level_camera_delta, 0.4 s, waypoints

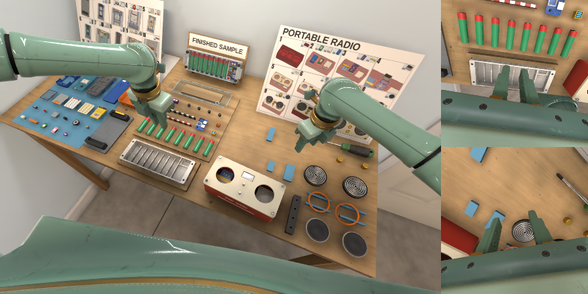R 265 551 348, -1 100 1, 89 0 45, 47. L -182 499 395, 0 100 0, 89 0 -46, 18. Base. Camera 638, 0 85 53, 100 0 0

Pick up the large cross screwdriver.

R641509518501443498500 L500500500
